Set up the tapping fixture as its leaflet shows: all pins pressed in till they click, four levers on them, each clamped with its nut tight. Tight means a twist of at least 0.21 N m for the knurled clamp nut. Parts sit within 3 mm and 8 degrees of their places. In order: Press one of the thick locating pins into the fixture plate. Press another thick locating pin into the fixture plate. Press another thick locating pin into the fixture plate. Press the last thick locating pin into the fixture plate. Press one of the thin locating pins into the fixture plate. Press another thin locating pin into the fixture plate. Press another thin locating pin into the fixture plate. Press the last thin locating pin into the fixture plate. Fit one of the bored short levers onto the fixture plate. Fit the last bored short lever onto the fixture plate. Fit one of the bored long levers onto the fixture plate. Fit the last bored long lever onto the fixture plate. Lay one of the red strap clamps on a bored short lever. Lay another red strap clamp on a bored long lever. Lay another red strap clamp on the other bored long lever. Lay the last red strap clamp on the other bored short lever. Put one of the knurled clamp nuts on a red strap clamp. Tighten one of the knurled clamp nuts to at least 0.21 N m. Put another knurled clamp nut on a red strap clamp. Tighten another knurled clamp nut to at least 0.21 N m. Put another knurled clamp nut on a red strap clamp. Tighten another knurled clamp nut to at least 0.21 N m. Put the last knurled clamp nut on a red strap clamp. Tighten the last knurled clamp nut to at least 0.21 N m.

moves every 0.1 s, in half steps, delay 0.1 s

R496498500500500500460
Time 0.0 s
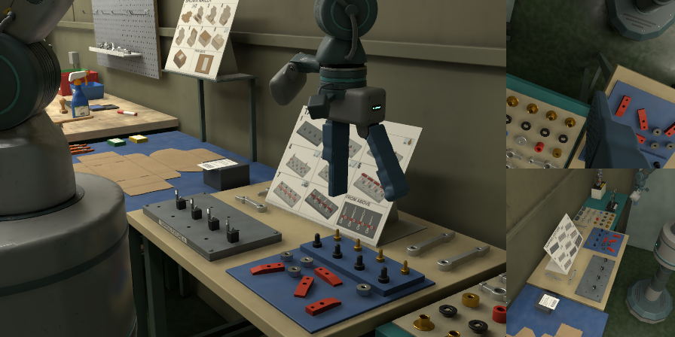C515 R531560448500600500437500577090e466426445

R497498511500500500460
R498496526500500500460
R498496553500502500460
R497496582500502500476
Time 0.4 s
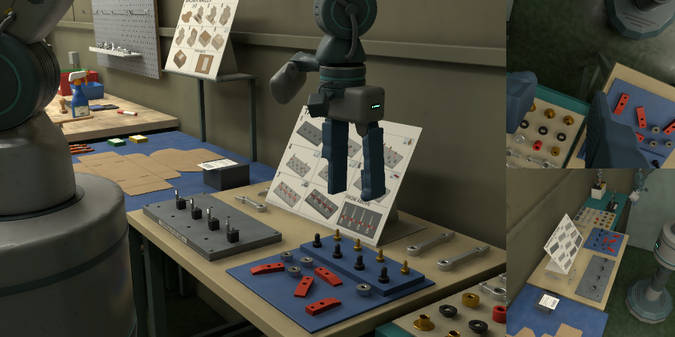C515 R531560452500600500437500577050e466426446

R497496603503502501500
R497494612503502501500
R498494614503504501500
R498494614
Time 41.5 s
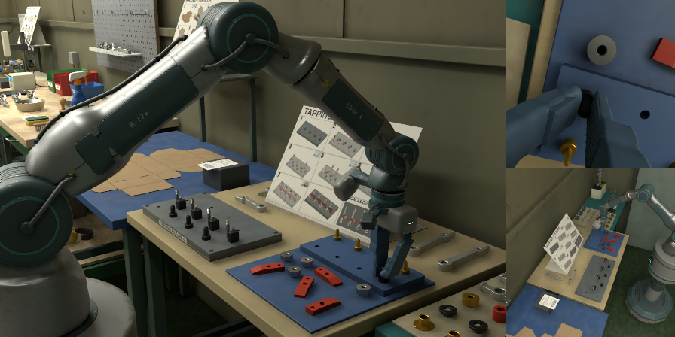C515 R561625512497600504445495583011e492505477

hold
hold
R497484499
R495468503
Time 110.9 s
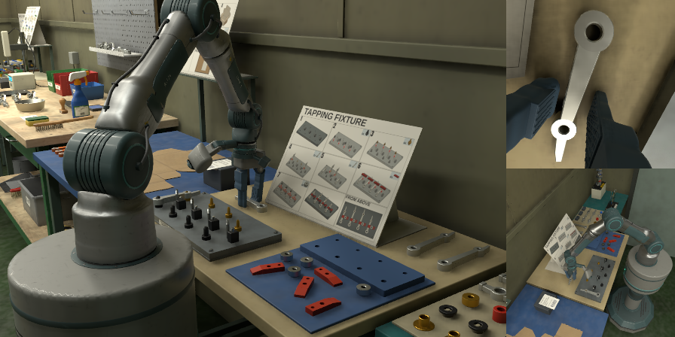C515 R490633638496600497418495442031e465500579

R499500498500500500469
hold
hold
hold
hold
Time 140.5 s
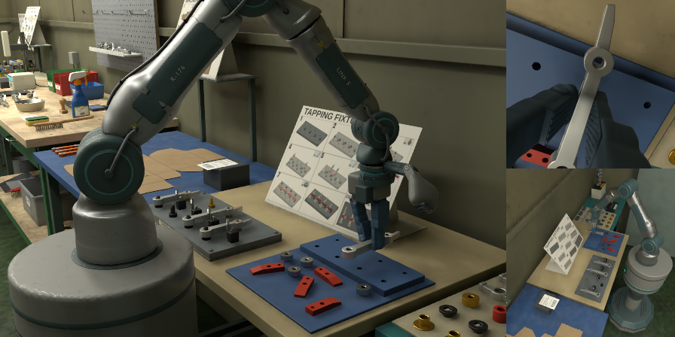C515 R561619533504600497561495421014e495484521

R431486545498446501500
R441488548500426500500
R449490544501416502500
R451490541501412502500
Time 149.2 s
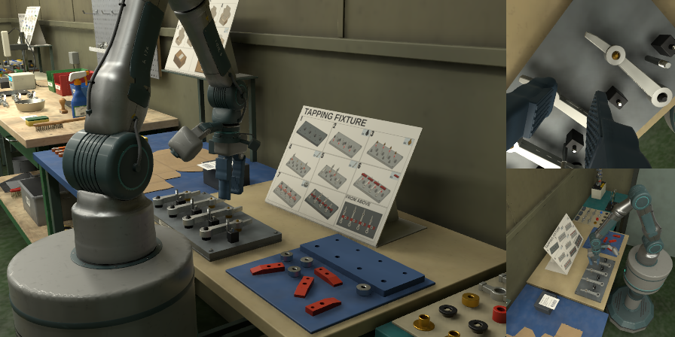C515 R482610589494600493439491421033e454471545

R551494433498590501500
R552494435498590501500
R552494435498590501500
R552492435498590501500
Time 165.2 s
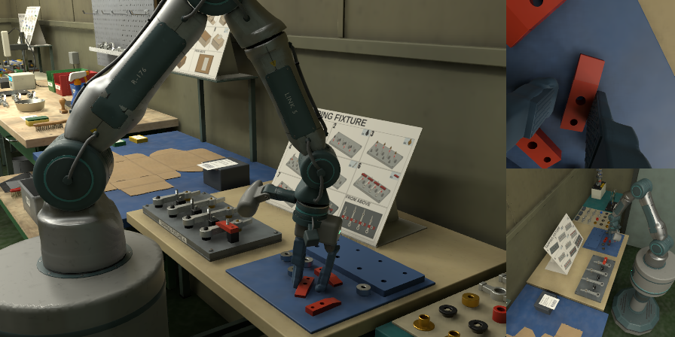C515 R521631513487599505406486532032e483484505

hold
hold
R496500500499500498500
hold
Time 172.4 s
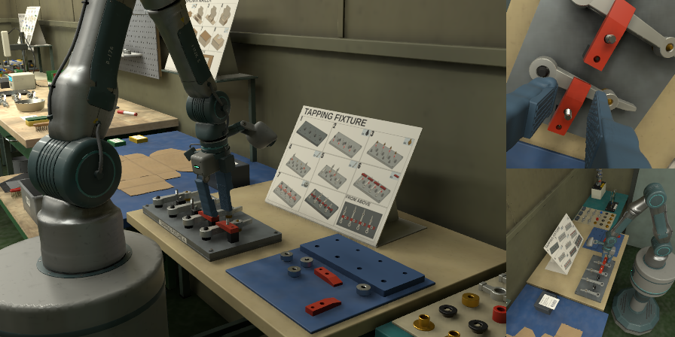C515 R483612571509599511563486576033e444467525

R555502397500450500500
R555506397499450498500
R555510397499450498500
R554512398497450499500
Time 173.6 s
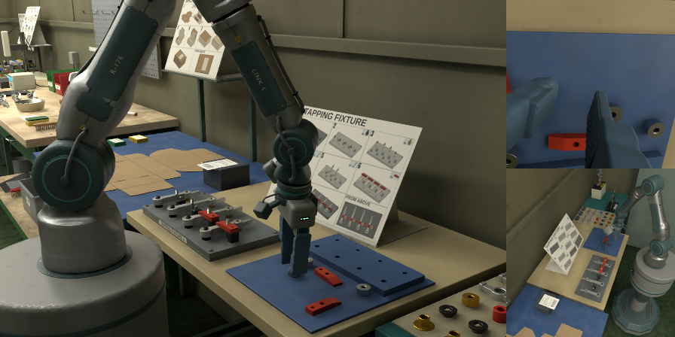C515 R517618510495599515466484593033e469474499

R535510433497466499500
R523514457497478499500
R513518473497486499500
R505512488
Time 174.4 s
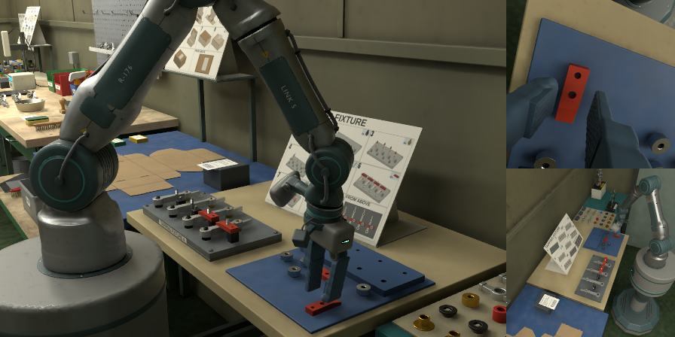C515 R526623494492599512442485580033e478480492

hold
R496498502
R495498503
hold
hold
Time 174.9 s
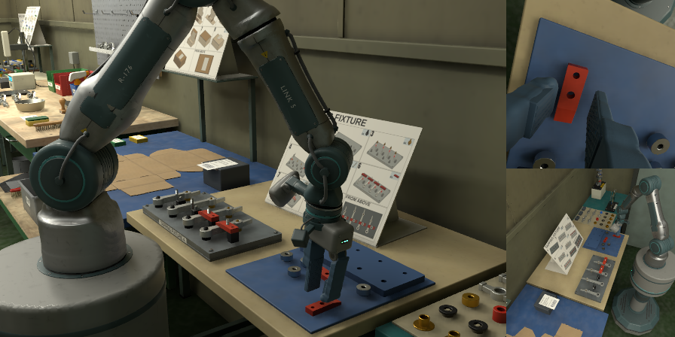C515 R526623494492599512442485580033e478480492

hold
R499512498
R500526496500498500500
R501534493
R503532492
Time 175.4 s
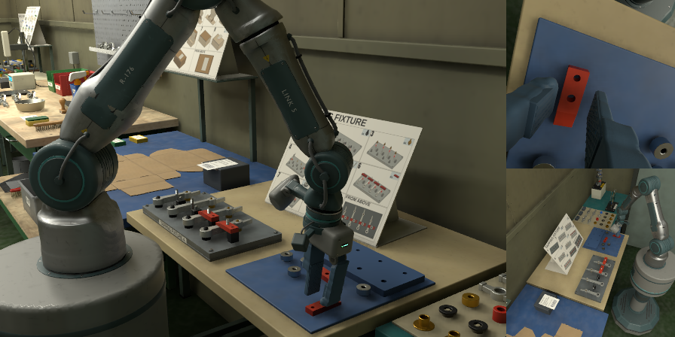C515 R526626494492599512442485580033e480482491

R500522496
R499510498
hold
R496502502
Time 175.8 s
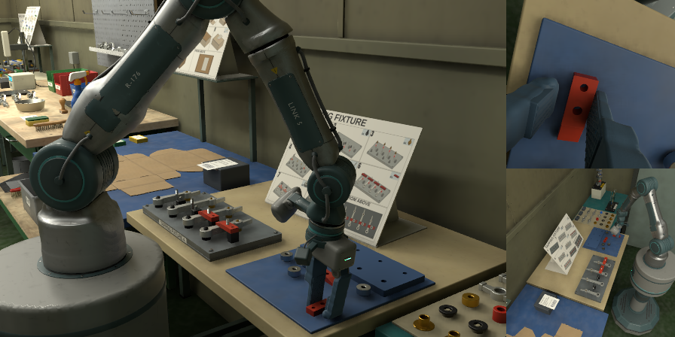C515 R527631492492599512441486580032e484485490

hold
R496502502501500502468
hold
hold
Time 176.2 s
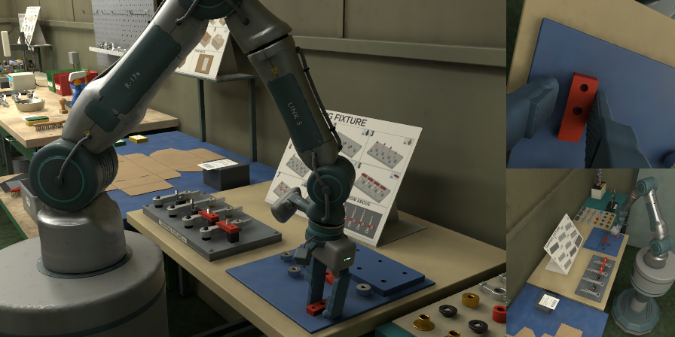C515 R527631492492599511441486580032e484485491

hold
hold
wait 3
R496484502
R495468503500498500500
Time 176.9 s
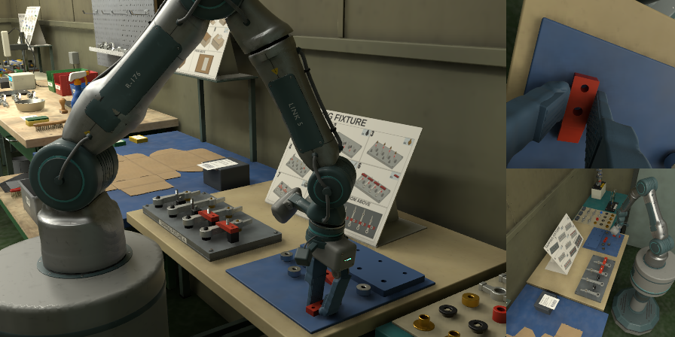C515 R527631492491599512441485580021e484485490

R488458515500494500500
R476458532500488500500
R460466559500478500500
R446474579500468500500
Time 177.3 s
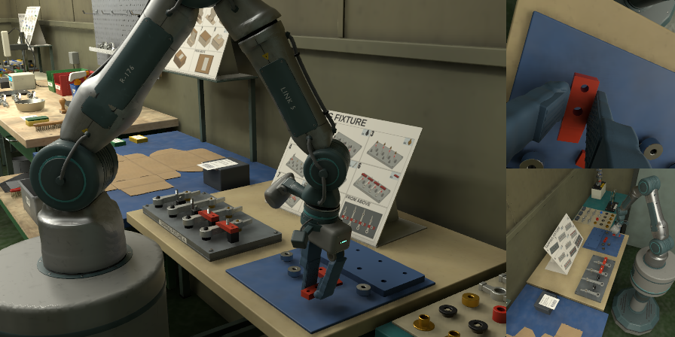C515 R524623497491599511436486576021e478481493

R439478592500464500500
R437478595502464499500
R437478595503462501500
R437478595503462501500
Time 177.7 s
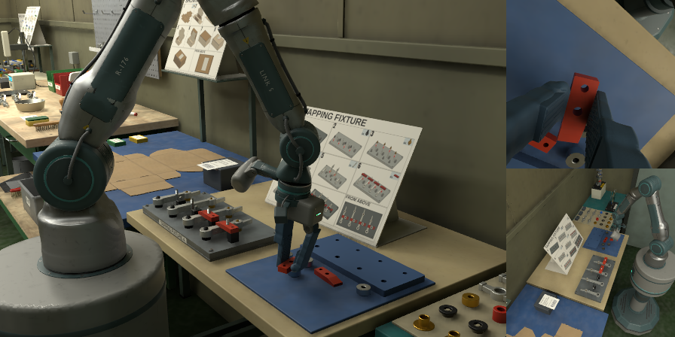C515 R512619516489599508419487557021e470475504

R437478595501462502500
R437478595501464502500
R437480595503464501500
R437480597503462501500
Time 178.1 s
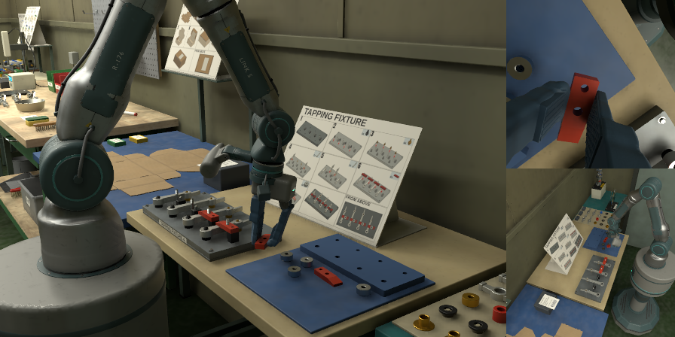C515 R499615536487599504407487533021e461471514

R435482596504462503500
R436484598502462504500
R437486597501464502500
R437490597503464501500
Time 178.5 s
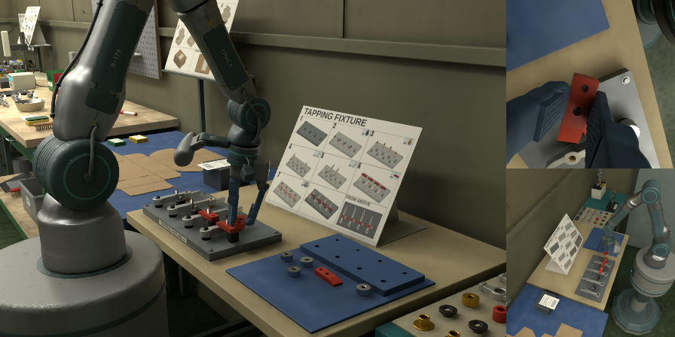C515 R486612557486599500401486506021e453470523

R437492597503462501500
R437492595504462503500
R437492597501462502500
R437492597501462502500
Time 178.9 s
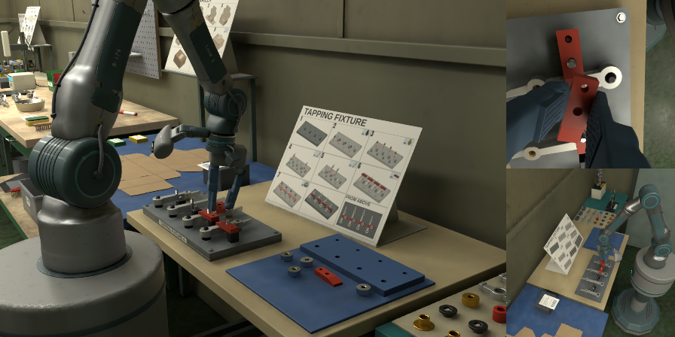C515 R473611577486599496403486479021e447471533

R439494596503462501500
R442494593504464503500
R451494579504470503500
R461498560501478502500
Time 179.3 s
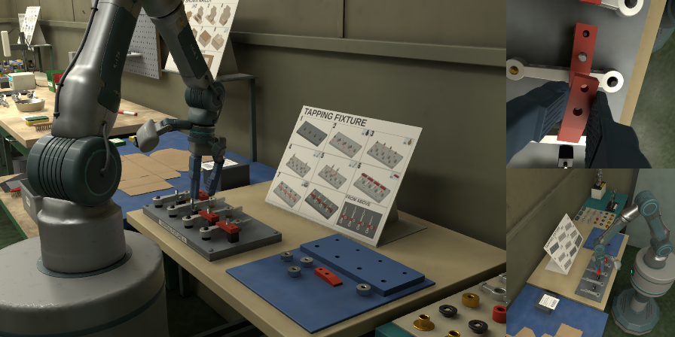C515 R460610597488599493412486454021e441474544

R474506541501484502500
R483512524503490501500
R495508512503496501500
hold
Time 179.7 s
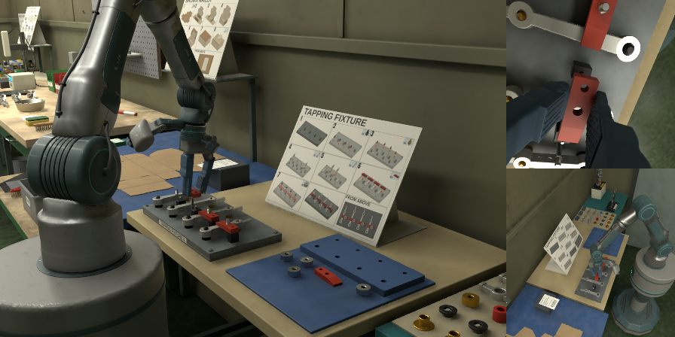C515 R455612605488599492417485445021e439477550

hold
hold
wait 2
R500498496
hold
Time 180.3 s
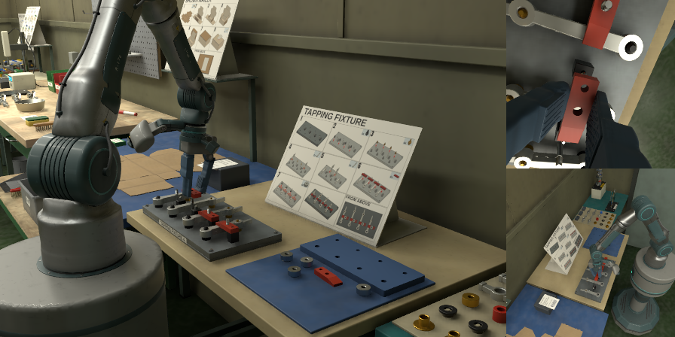C515 R455612605488599492417485446021e439478551

R500496496
hold
hold
hold
R499506494
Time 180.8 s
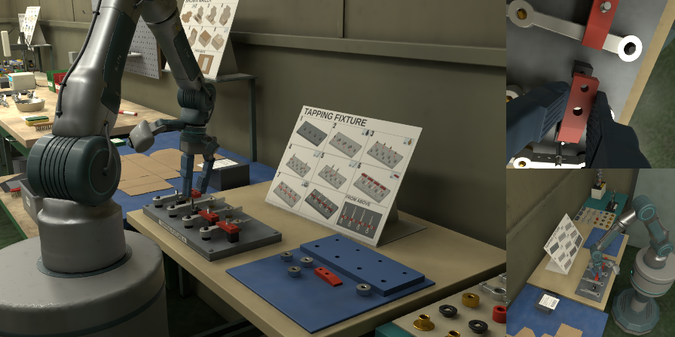C515 R455612605488599492417485446021e439478551

R498516492500502500500
R499520494
R499516498
R502512499
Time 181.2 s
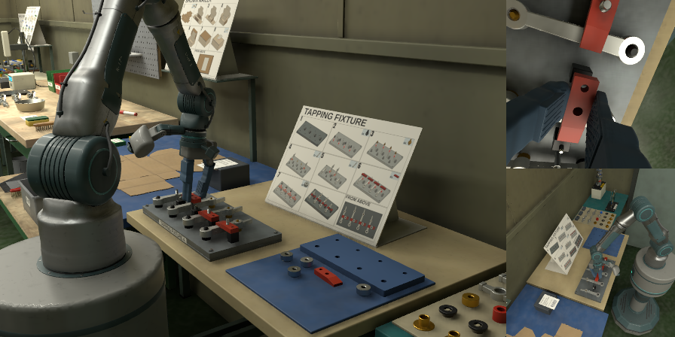C515 R455616604487599492417485446021e440479553

R502508499
R498504501
R495500498
R496498493
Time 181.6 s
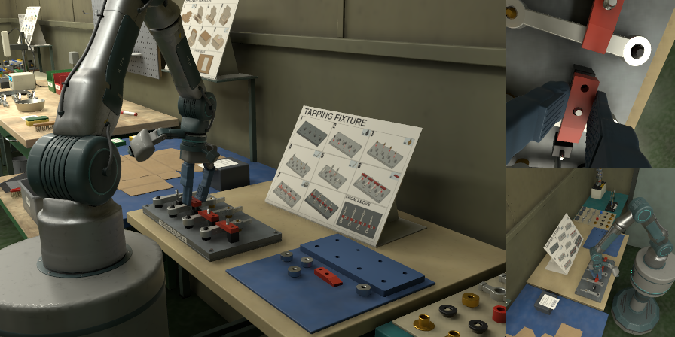C515 R455618605487599492417485446021e441480554

R500498491
R503502492500500500500
R501506497
R502506499
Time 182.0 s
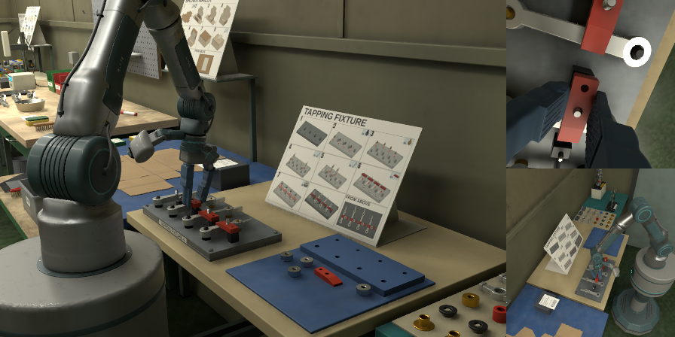C515 R455619604488599493417486446021e441480554

hold
hold
hold
R498502496
R498508496500500500510
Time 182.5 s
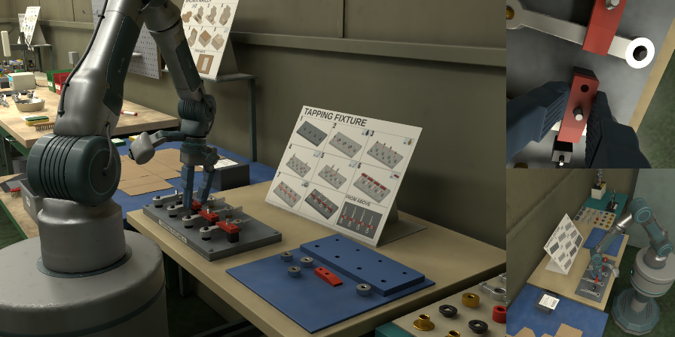C515 R455620604488599492417485446021e441481555

R498506496500500500507
hold
hold
hold
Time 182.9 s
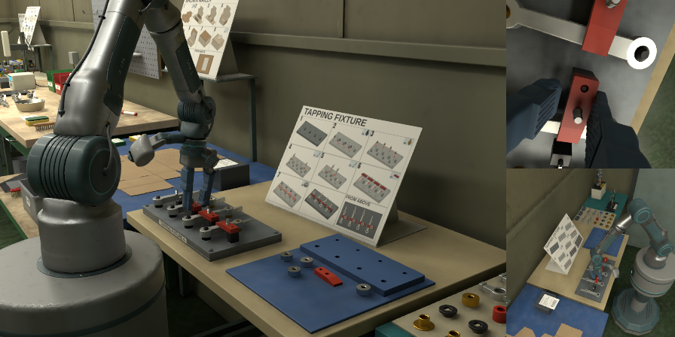C515 R455621604488599492417485446029e441481556

hold
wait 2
R498484496
R499468494500502500500
R507456487500510500500
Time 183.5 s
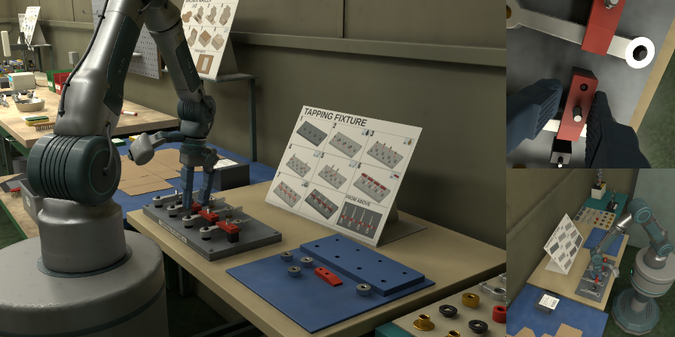C515 R455619604488599492417485446029e441481555

R518454477500522500500
R538468460500544500500
R558486443500564500500
R574498429500578500500
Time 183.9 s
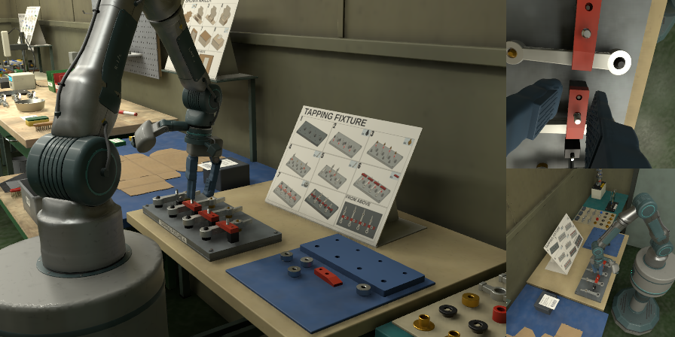C515 R461612598486599495407485467029e441476547

R580498423500586500500
R579498421500590500500
R580498419499590498500
R581498421499590498500
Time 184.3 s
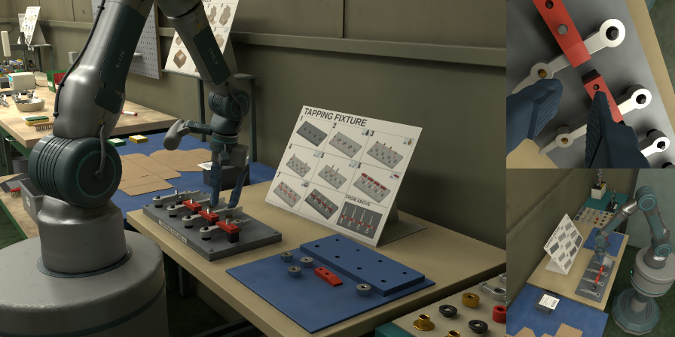C515 R477612583485599505405484528029e449473537

R581498421499590498500
R581500421499590498500
R581502421498590496500
R582506422498588496500
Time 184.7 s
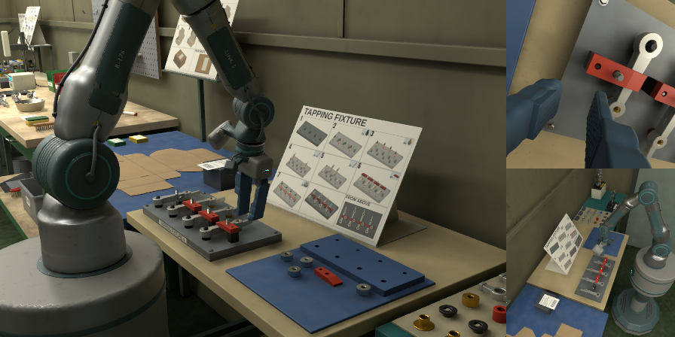C515 R494612566490599513443484580029e455472526

R580510423497588499500
R580514423497590499500
R580516423498590496500
R580516423498588496500
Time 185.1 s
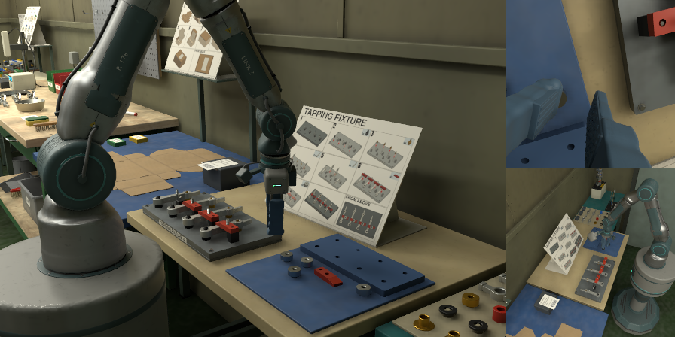C515 R511615550499599515504485599029e461473519

R580514423496588497500
R579514426496586497500
R576514429498584496500
R565512438499572498500
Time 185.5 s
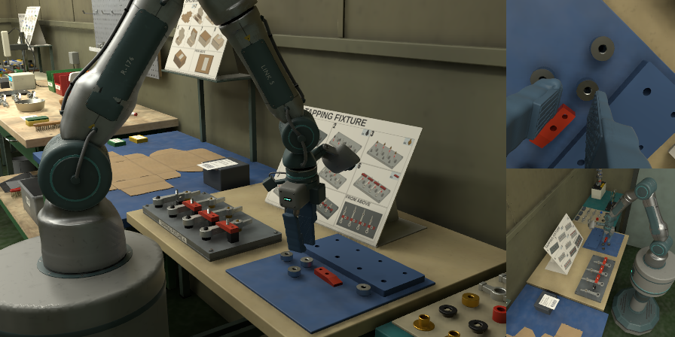C515 R528619534508599512562486577029e469476513

R553510450497558499500
R534514469496538497500
R517518485496520497500
R506512495
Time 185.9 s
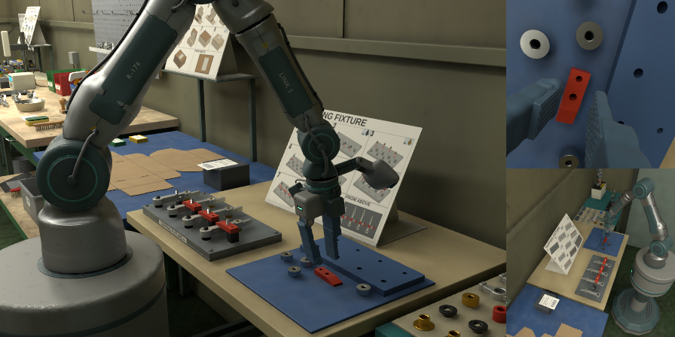C515 R538622525512599508586486549029e476479509

R501502497499502498500
hold
hold
R498498501
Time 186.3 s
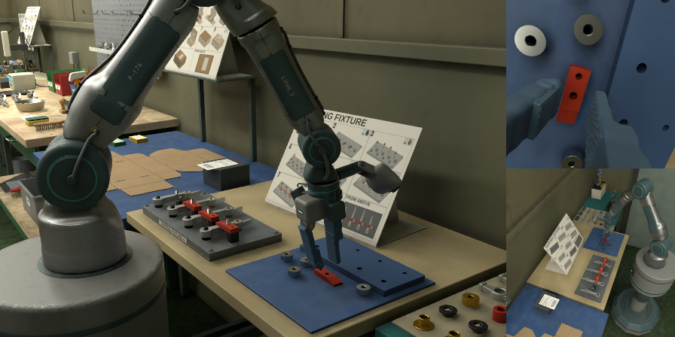C515 R538623524512599507587486548029e477480509

hold
R497498504
hold
R497498504
hold
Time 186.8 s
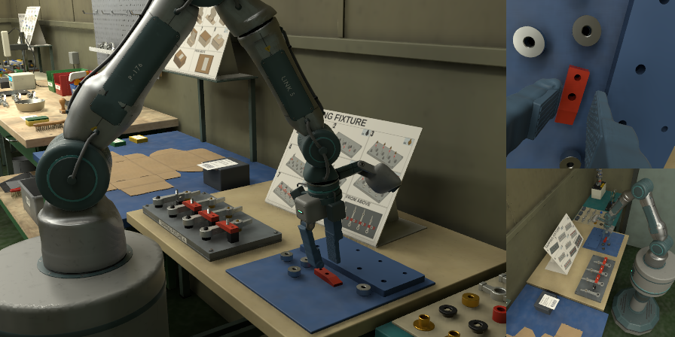C515 R539623525513599507587486548029e477480510

hold
hold
R495512498
R494526496500498500500
R493534495
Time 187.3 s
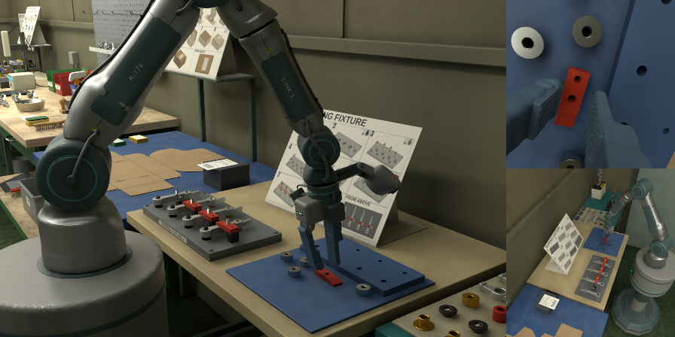C515 R538625525513599507587486548029e478481510

R494530496
R492520497
R496508500
R497502499
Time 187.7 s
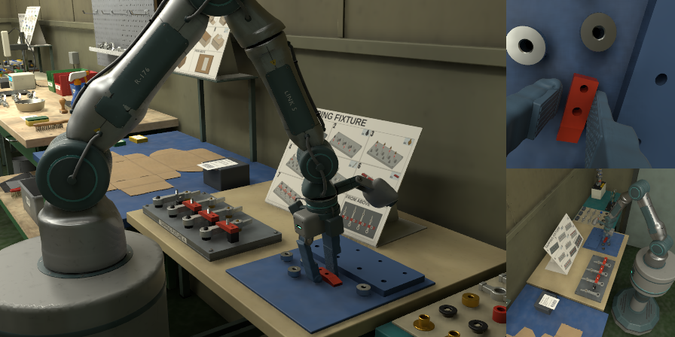C515 R537631524512599507586486549029e482484510

R497500499500500500471
hold
hold
hold
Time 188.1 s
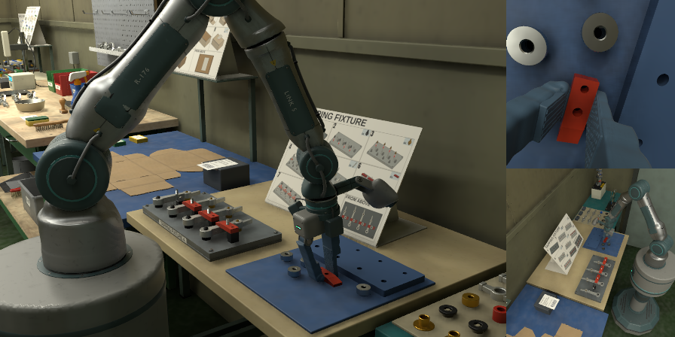C515 R537631524512599507586486549021e483485510

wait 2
R498484501
R496470502499498498500
R488458511499488498500
R474456524500476500500
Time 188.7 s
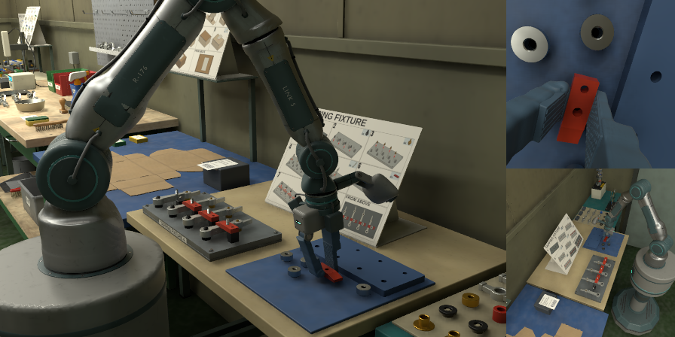C515 R537628524513599507586486550021e481483510

R456462545500460500500
R438472563500444500500
R428476575501432502500
R424476579501428502500
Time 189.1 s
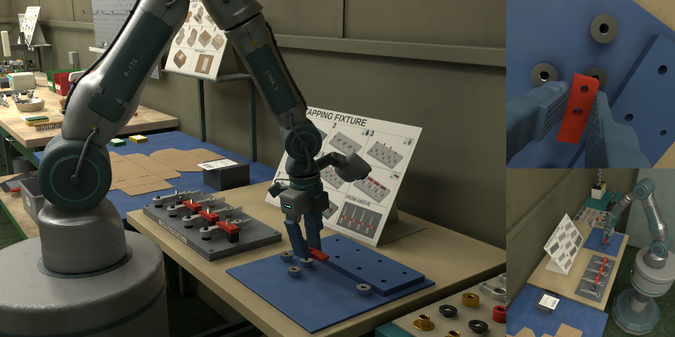C515 R527621535510599510565486575021e472477513

R421476579501428502500
R421476579503428501500
R423474578504426503500
R424476579502426504500
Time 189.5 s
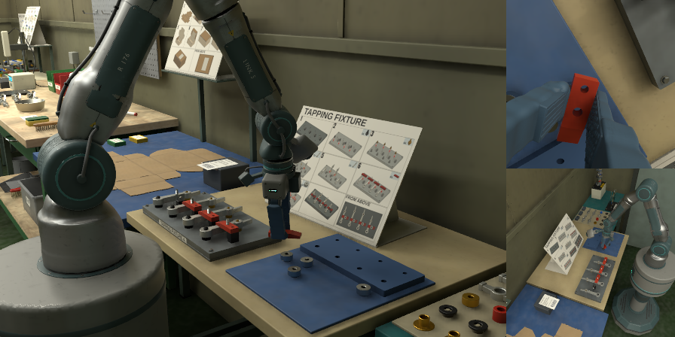C515 R512616551504599514518486597021e463473519

R422478580502426504500
R422480580501426502500
R422484580501426502500
R422490580501426502500
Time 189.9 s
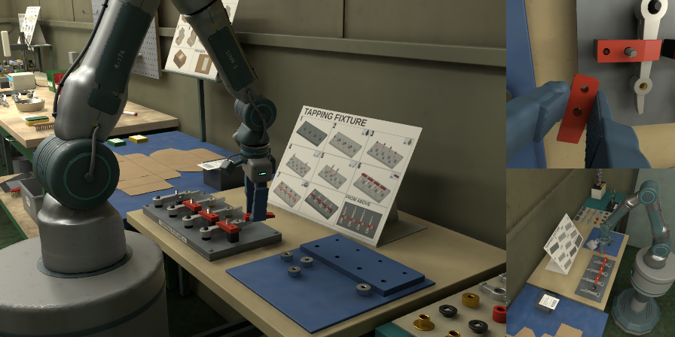C515 R496612568496599513465487593021e455471525

R422494580502426504500
R422494580502426504500
R422494580501426502500
R422494580501426502500
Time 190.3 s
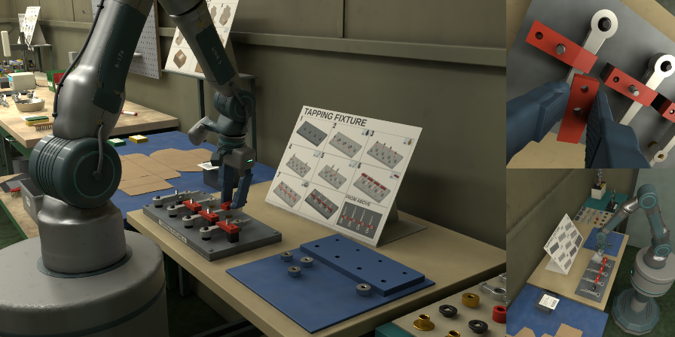C515 R480611585489599508423486562021e449472533

R422494580501426502500
R422494580502426504500
R422494580502426504500
R424494579501426502500
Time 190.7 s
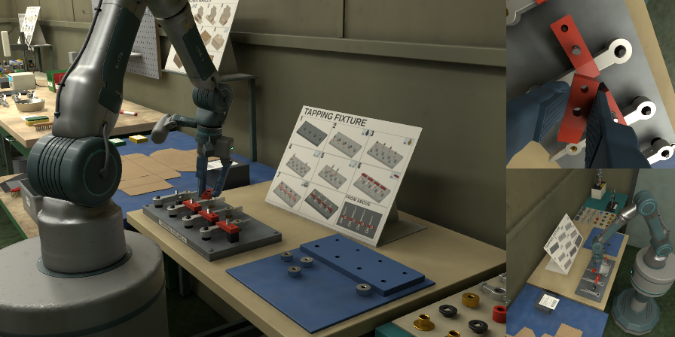C515 R464611602486599501402486514021e444475544

R425494577501426502500
R428494575501430502500
R440496562501442502500
R453498549501456502500
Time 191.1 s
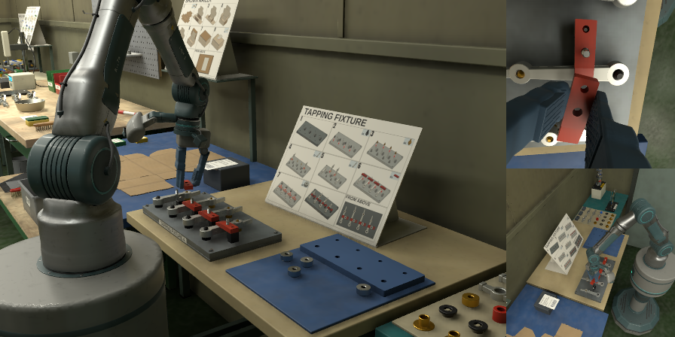C515 R448610618487599494408486463021e437480555

R470506529501470502500
R481512516503482501500
R492508506
R498500501500498500500
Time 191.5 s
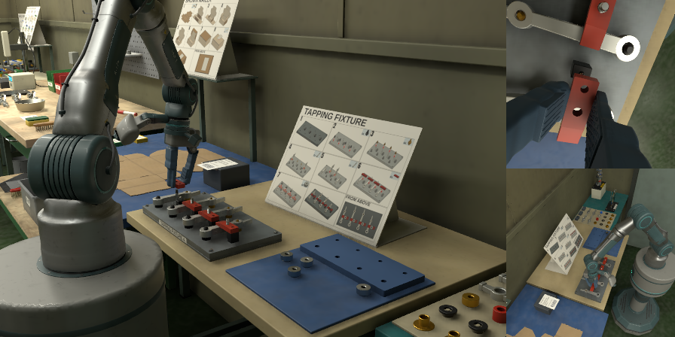C515 R443612624488599492417485446021e434483561

R501496497500500500500
hold
R498498496
R499506494
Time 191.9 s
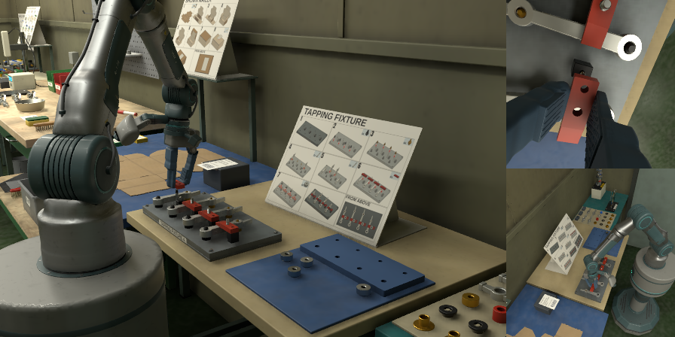C515 R443612624488599492418485445021e434484561

R500516491500502500500
R501518493
R503516496
R504512498
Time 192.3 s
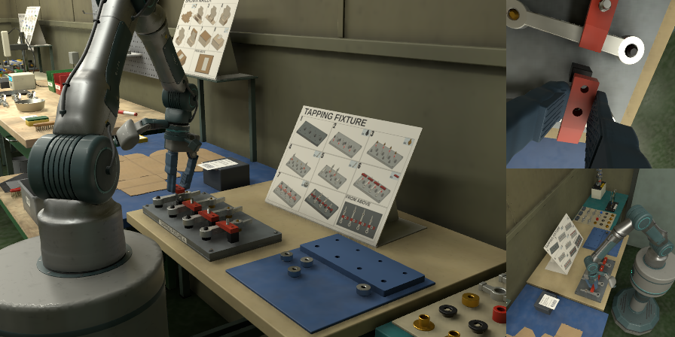C515 R443616624488599492417485446021e434485562

R503508501
R497504499
R495500498
R496500493
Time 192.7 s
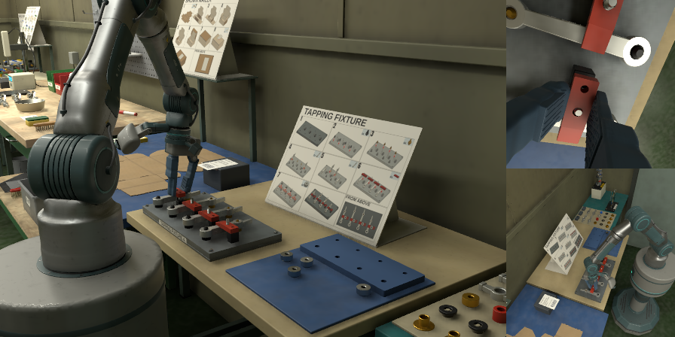C515 R443618624488599492417485446021e434486564

R500498491
R501502493
R501506497
hold
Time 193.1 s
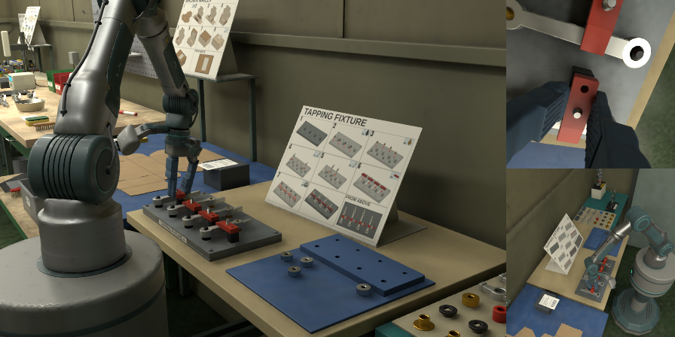C515 R443619623488599492417485446021e435487564

R502500499
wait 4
R500496496
hold
hold
R499502494
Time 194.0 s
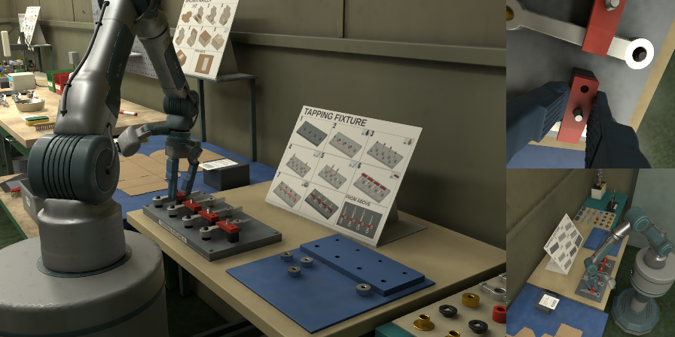C515 R443620624488599492417485446021e435487564

R499506494500500500510
R499506494500500500507
hold
hold
